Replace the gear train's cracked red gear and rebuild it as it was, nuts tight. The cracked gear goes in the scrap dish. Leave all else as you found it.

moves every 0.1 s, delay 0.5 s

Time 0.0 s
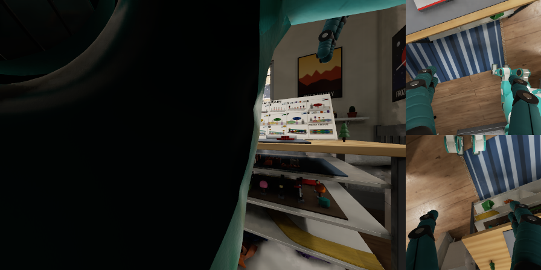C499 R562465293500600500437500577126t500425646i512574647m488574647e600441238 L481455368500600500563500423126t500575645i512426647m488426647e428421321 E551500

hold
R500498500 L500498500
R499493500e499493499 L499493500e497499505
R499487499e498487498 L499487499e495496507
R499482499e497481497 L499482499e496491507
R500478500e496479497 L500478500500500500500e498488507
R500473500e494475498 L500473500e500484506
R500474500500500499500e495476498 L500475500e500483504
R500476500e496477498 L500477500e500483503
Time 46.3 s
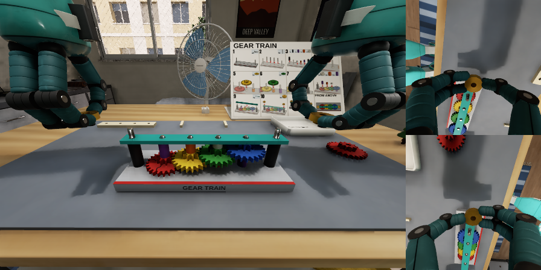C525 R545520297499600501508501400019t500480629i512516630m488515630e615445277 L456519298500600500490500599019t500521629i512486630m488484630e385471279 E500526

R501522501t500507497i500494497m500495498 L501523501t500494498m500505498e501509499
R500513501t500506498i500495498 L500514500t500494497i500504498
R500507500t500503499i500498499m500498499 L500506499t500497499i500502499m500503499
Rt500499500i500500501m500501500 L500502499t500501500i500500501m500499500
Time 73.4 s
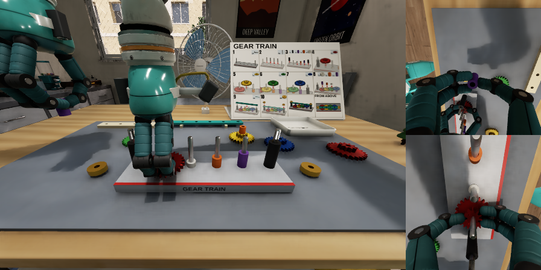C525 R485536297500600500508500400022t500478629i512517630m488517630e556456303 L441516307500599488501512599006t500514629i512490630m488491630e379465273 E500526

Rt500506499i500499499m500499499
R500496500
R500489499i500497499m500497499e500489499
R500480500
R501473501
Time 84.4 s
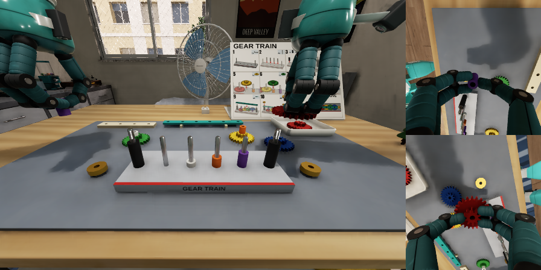C525 R533516305501600500470500404019t500478630i512515631m488514631e602443288 L441516307500599488501512599006t500514629i512491630m488492630e379464273 E500526

R457499492500491501500e460501511
R457500492500491500500e459502509
R461505493500493500500e462505507
R466510494500496501500e466505504
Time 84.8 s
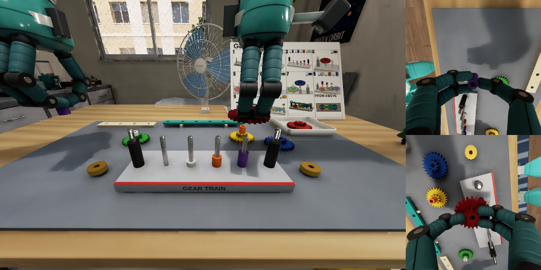C525 R514517302501600500484500401019t500478630i512515631m488514631e584443297 L441515307500599488501512599006t500514629i512491630m488492630e379464273 E500526

R477510496500498501500e478507503
R487507498e485504501
R494505499e493504501
R496500500
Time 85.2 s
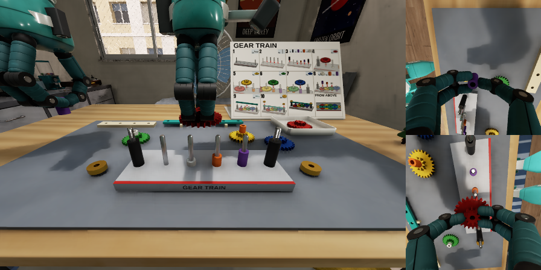C525 R495517299501600500498500400019t500478630i512515631m488514631e566444301 L441515307500599488501512599006t500514629i512491630m488492630e379464274 E500526

hold
R500499500
hold
hold
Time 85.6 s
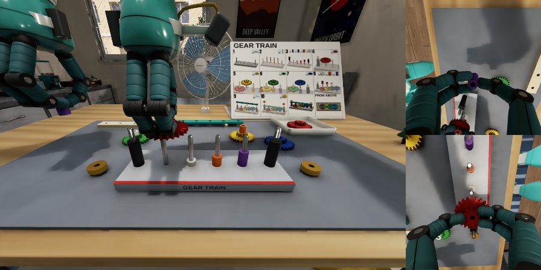C525 R486521297500600500500500400019t500478630i512515631m488514631e559446301 L441515307500599488501512599006t500514629i512491630m488492630e379464273 E500526

R499501500
R498502501500500501500
R498504501
R499505501501500501500
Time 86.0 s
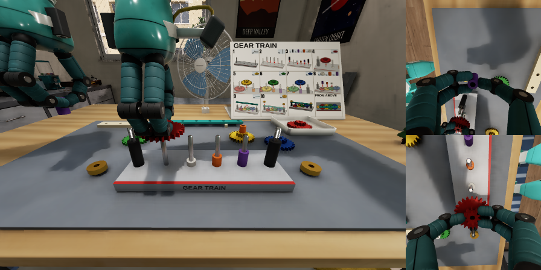C525 R486521297500600500500500400019t500478630i512515631m488514631e559446302 L441515307500599488501512599006t500514629i512491630m488492630e379464273 E500526

R500506500
R500505500
hold
hold
hold
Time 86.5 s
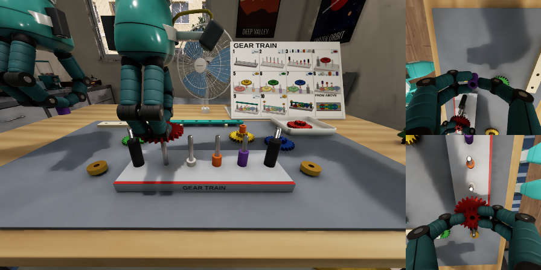C525 R485522297499600500500500400019t500478630i512515631m488514631e559447302 L441515307500599488501512599006t500514629i512491630m488492630e379464273 E500526

R501504500
R501508500
R500514500
R499519500
